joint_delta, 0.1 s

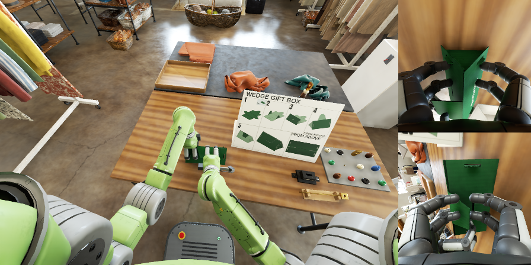R joints -45 -39 41 100 121 78 26, 449 -24 73, 78 1 -62, -62 -1 -78, 16, tips 18 -16 131, 18 16 130, -18 16 131, -18 -16 130. L joints -15 -12 59 58 54 -130 -116, 486 61 40, 1 -12 -99, 100 1 0, 48, tips 18 32 131, 18 -32 131, -18 -30 130, -18 29 130. Torso joints 707. Base. Camera 102 5 744, 58 4 -82, 7 -100 0

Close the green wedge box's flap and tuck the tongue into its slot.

R530514532484541555422499i500500501m500499500r500500500 L500502493498497506495485t500496499i500507498m500506499r500494499 B500500500
